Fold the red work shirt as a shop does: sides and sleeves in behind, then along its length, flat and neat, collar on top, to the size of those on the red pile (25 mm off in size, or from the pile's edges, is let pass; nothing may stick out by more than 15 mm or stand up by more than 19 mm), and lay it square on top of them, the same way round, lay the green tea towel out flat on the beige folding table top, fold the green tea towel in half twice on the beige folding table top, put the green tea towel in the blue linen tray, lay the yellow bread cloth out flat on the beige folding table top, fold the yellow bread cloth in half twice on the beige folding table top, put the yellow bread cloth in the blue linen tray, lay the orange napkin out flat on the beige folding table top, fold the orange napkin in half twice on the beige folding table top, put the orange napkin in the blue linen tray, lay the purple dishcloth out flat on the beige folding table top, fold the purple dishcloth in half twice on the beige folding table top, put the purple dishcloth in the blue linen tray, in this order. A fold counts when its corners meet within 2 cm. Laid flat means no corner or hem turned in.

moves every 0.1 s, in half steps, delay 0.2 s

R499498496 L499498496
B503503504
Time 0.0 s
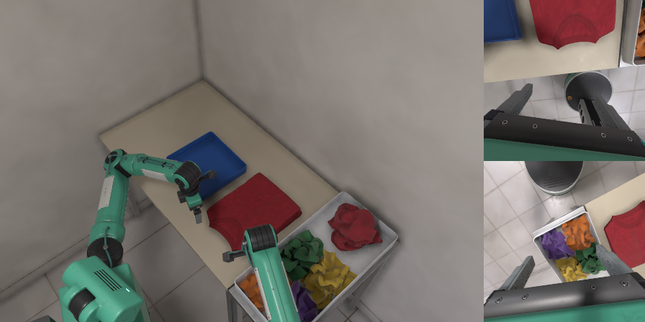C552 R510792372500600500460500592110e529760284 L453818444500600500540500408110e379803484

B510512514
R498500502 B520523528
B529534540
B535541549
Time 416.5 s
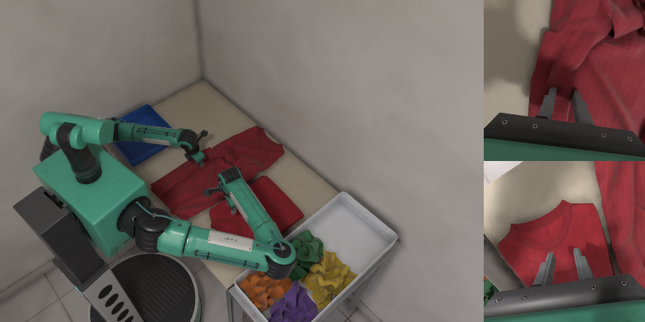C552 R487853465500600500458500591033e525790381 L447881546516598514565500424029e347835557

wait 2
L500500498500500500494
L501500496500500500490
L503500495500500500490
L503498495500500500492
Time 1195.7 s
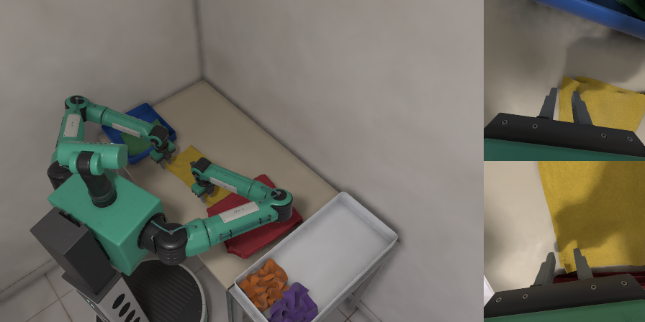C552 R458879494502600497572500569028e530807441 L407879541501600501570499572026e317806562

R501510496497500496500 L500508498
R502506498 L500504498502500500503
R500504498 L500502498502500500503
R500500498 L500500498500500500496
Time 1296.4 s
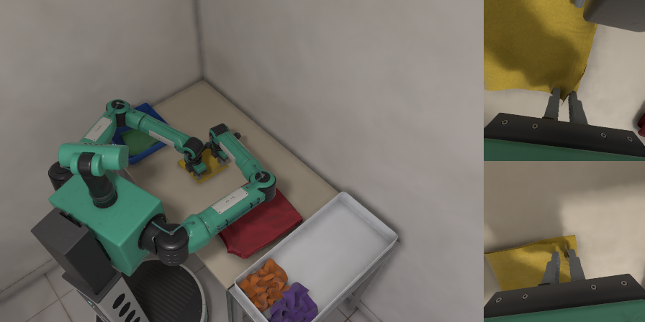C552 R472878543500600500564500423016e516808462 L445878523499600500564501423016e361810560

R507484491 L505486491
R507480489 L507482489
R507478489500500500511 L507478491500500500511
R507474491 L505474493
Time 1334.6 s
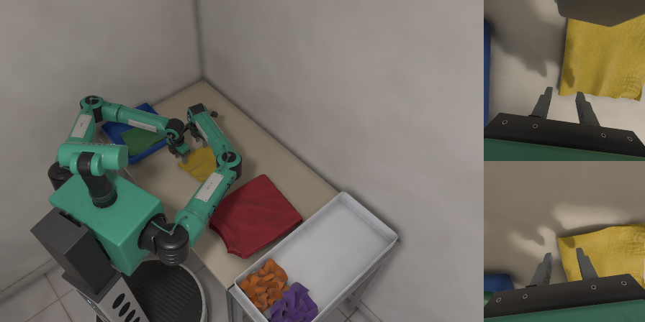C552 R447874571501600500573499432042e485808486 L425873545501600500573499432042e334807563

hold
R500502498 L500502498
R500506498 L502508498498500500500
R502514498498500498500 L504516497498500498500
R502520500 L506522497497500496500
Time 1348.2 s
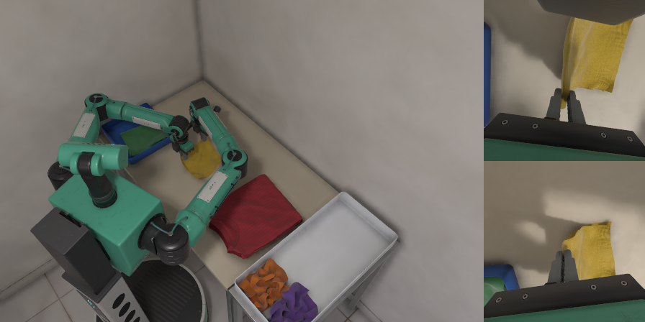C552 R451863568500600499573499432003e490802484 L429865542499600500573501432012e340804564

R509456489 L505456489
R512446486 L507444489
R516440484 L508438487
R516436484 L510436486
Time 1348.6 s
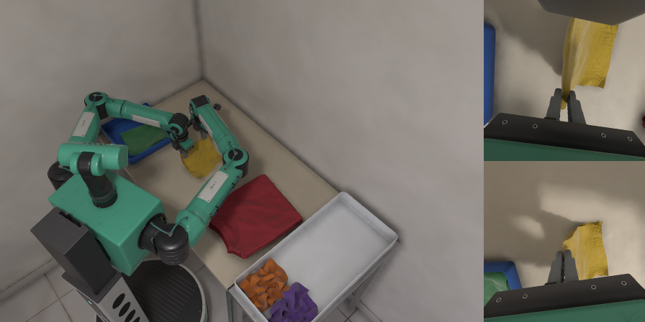C552 R452857567500600499573499432003e492800483 L430860541499600500573501432012e340801564

R518438483 L513436488
R524442481 L517442490
R532448480500502500500 L521448489
R539452478500510500500 L525456495500508500500
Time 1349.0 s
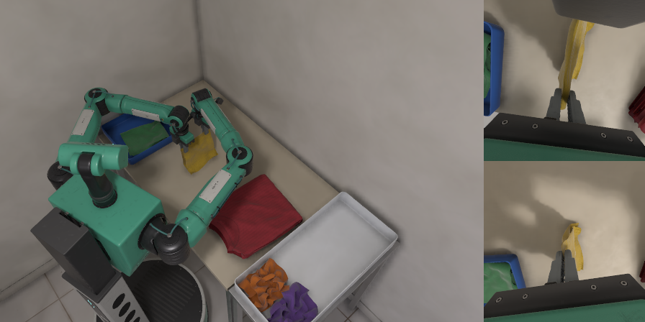C552 R455844564500600500573499432003e497792480 L433845539499600500573501432012e344794563

R543460476500518500500 L530462498500516500500
R551468475500524500500 L534470501500520500500
R555474474500526500500 L539474505500522500500
R557478474500526500500 L541478506500524500500
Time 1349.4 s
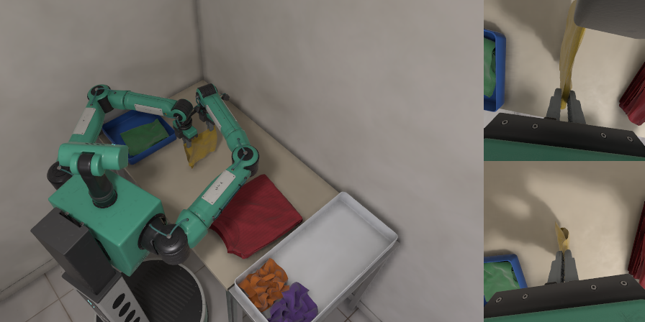C552 R464835560501600500567499425003e503788474 L438837539499600500568501426012e350790562

R559480474500528500500 L543480506500524500500
R559480474500528500500 L543480506502522500500
R559480474500528500500 L541480506502522500500
R559480476500528500500 L541480506500524500500
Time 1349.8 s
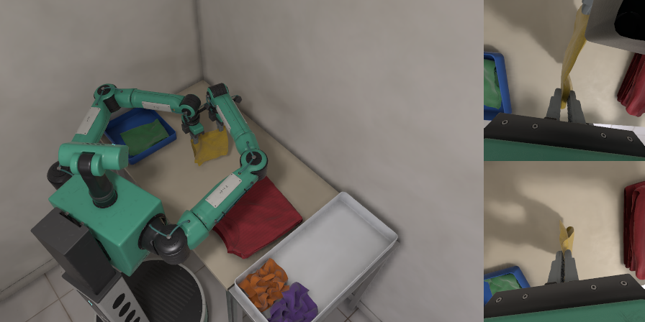C552 R476830555500600500551500414003e510786468 L447832540498600499554500416012e359788560

R557482476500526500500 L541480506500524500500
R552482479500524500500 L537482507500520498500
R544484480500522500500 L533484504502518498500
R530486486500516500500 L523488503502514500500
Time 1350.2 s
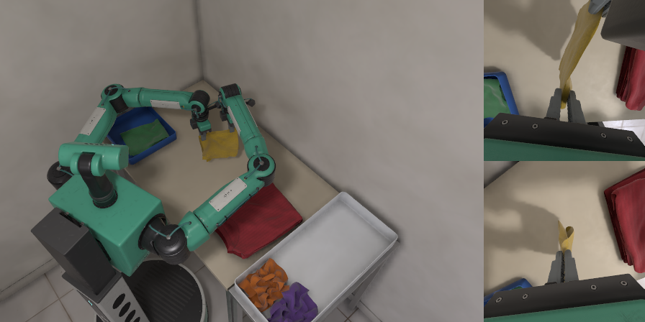C552 R487827551500600500535500406003e515785463 L455829542498600500541501409012e365787558

R519490489500510498500 L512492500500508500500
R507494495 L502496500
R502498498
hold
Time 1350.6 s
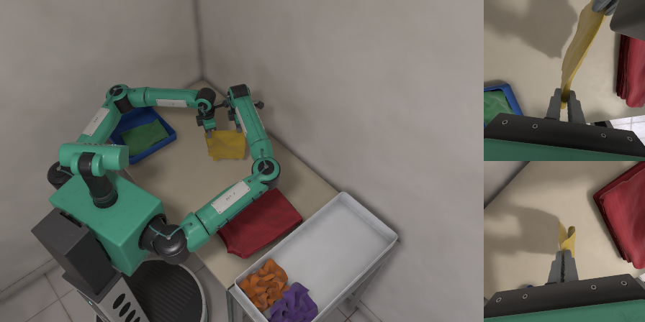C552 R494825548500600500524500403003e518784459 L461827543498600500532501405012e370785556

hold
hold
hold
hold
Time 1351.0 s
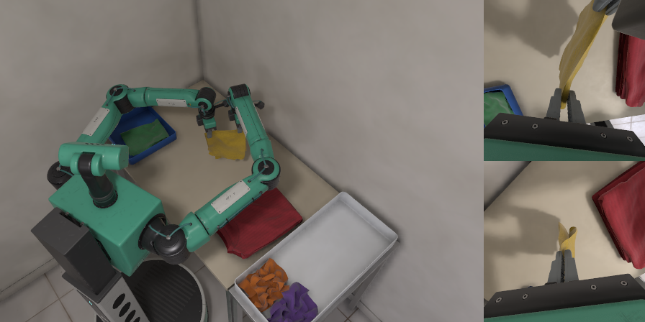C552 R494825548500600499523499403003e518783459 L461827543499600500531500405012e370785556

hold
hold
hold
hold
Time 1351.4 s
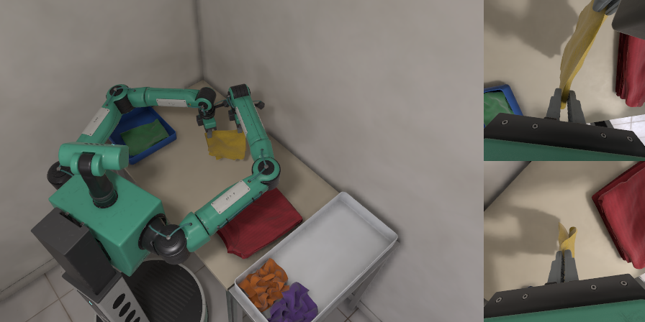C552 R495825548500600499523499403003e518783459 L461827543499600500531500405012e370785556

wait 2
B500500506
B500500517
B500500530
L494498501 B500500543
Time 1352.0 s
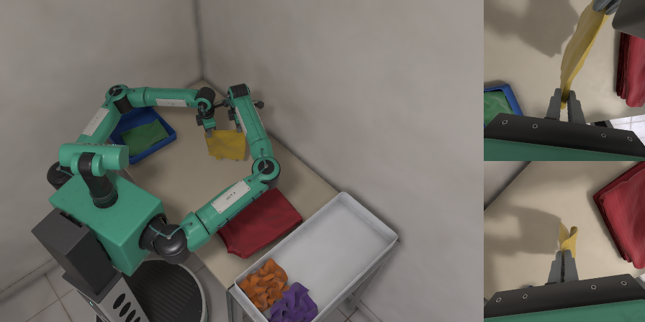C552 R493825549500600500524500403003e518784459 L460827544499600500532501405012e370785556

B500500555
B500500564
B500500570
B500500576
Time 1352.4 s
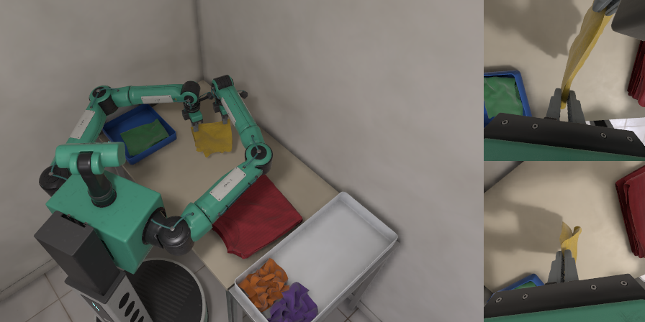C552 R474825563500600499537499407003e512784476 L442827554499600500545500411012e353785554

B500500579
B500500579
B500500575
B500500570
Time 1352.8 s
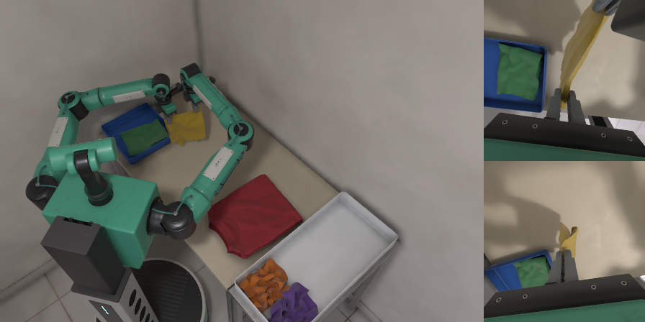C552 R439825581500600499556499417003e496784503 L410826564499600500563500423012e324785546

B500500564
B500500554
B500500542
B500500530
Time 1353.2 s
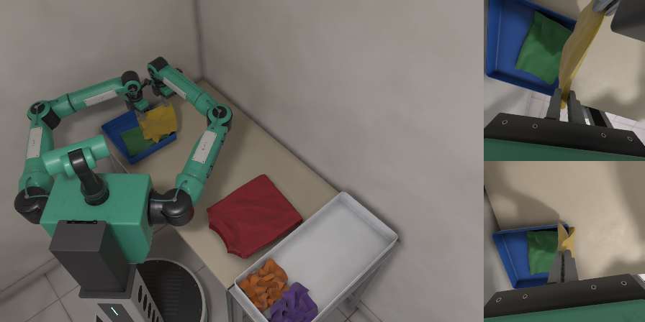C552 R405825589501600499572499430003e475783525 L380826567499600499577500437012e298785532

B500500517
hold
hold
hold
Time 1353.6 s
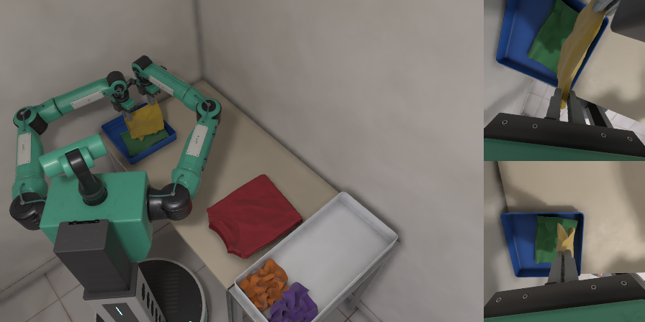C552 R392825591501600500577499436003e464783534 L368826567499600499582500443012e288785524

hold
hold
L500498498
R500498498500500500500 L500498498
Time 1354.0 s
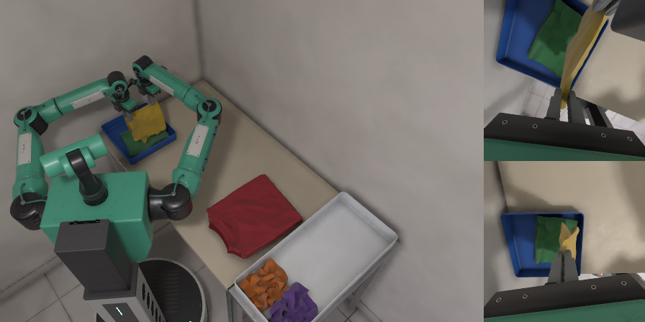C552 R392825591500600500577499436003e464784534 L368826567499600499582500443012e288785524

hold
hold
hold
hold
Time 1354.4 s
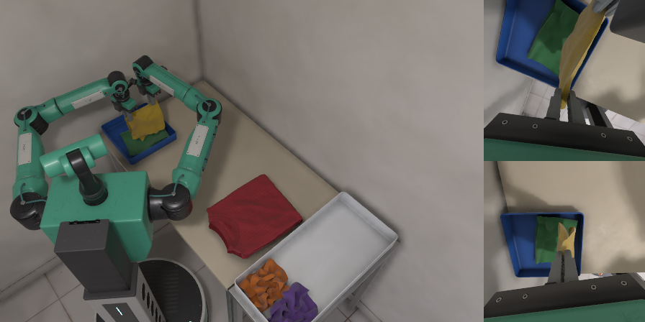C552 R392825591500600499576499435003e464784534 L369826567499600499582500443012e288785524

hold
hold
hold
hold
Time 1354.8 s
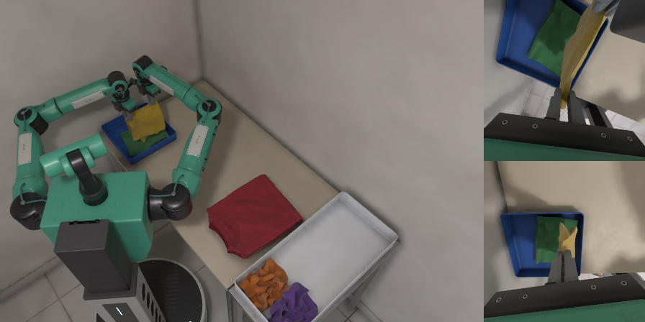C552 R392825591500600499576499436003e464784534 L369826567499600499582500443012e288785524

hold
hold
hold
hold
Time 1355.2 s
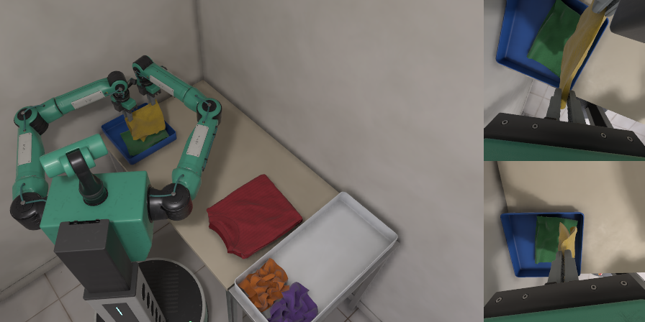C552 R392825591500600499576499436003e464784534 L369826567499600499582500443012e288785524

hold
hold
hold
hold
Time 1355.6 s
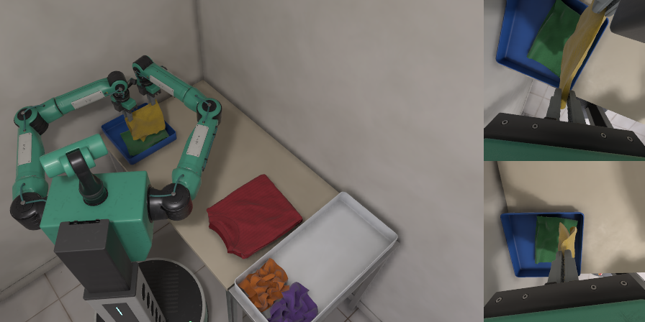C552 R392825591500600499576499436003e464784534 L369826567499600499582500443012e288785524

R505498491 L503498492
R508498485 L506496485500502500500
R517496474500502500500 L515496474
R523496463 L523494463500502500500
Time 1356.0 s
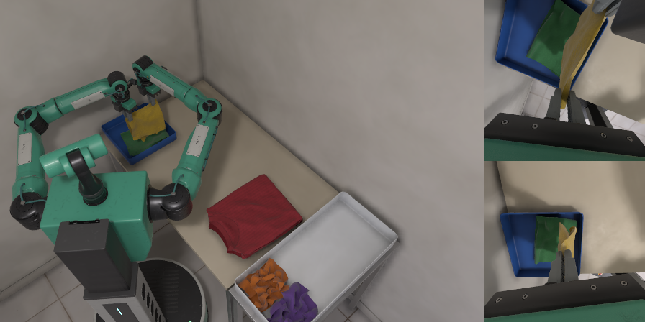C552 R393825590500600499576499436003e466784533 L369826566499600499582500442012e288785524

R532496451500502500500 L530492452500504500500
R535494447500502500500 L533492447
R537494445500504500500 L535492445500504500500
R537496443 L535492445500504498500
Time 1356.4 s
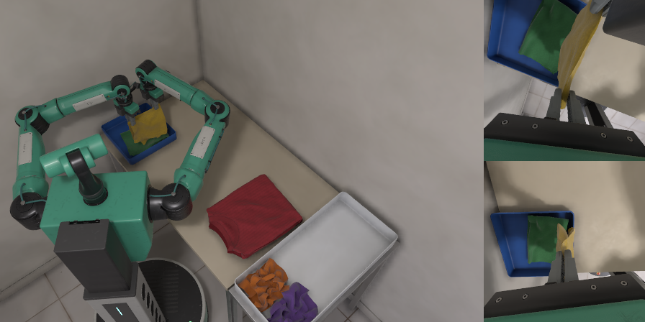C552 R399824581500600500575500434003e476784530 L375825557499600500580501441012e290785524

R537496443500504500500 L535492445500504498500
R535496443 L533494445500504500500
R535496443500502500500 L535494445500504500500
R534498441500502500500 L535492445500504500500
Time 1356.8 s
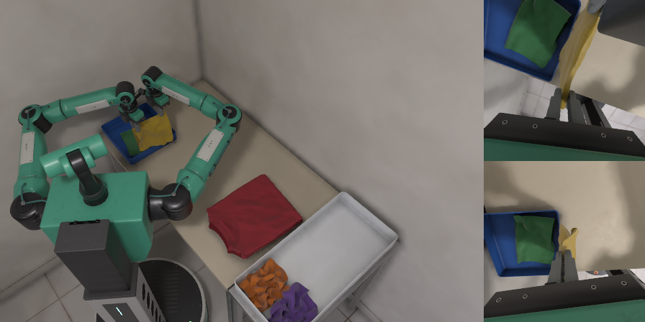C552 R406824571500600500574500432003e484784526 L382824548500600500579500439012e292784525

R534496441500504500500 L533492445500504498500
R533496443 L533496445500504498500
R533498445498504500500 L533498445500504500500
R535500443 L535500445500504500500
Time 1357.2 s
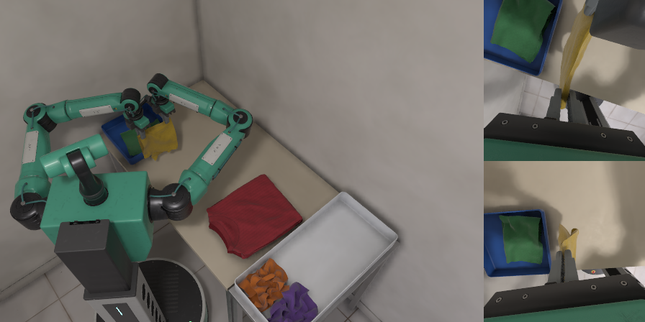C552 R413824559500600501572501431003e494785520 L389823537500600500577500436012e298783526

R537502443500502498500 L535502445500504500500
R535502443500502498500 L535502445500504500500
R533502443 L533502445500504500500
R535502443500502500500e541500460 L533502443500506498500
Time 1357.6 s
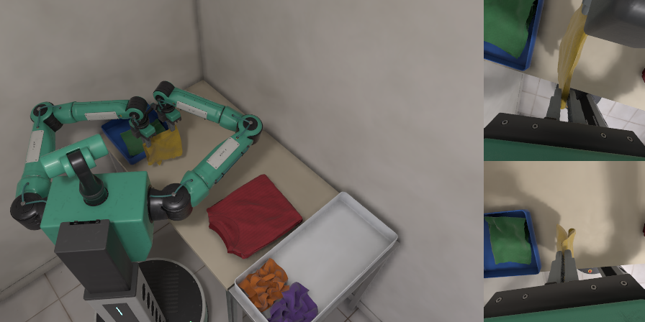C552 R422824547500600500571500429003e506786512 L398824524499600500575501434012e306782527

R537502445500504500500 L533502443
R535502445 L535502443500504500500
R533506447 L533506449498504500500e542494498
R532512451500502500500 L532512453498504500500
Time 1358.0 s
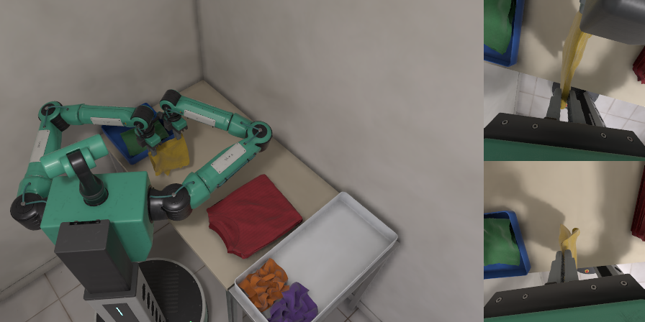C552 R429825535500600500569500428003e515787503 L405825513500600501573501432012e315781527

R529518460 L529520460500504498500
R526526468 L528530466
R522538483 L522538483
R516544498 L516544498500500500500
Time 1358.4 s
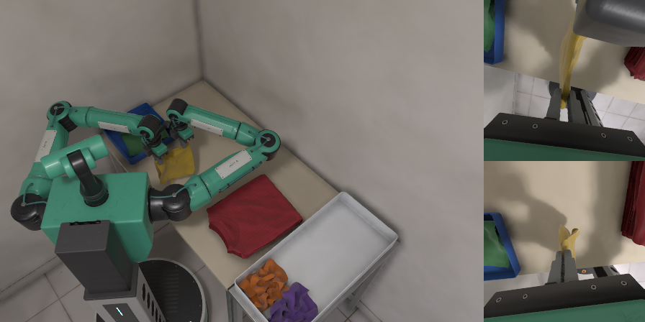C552 R435828527500600500568501427003e520789496 L411828505500600500571500430012e321781526

R510548511 L510546511
R505550522 L503548520
R500548530e493514509 L498548531
R493546535 L493548537
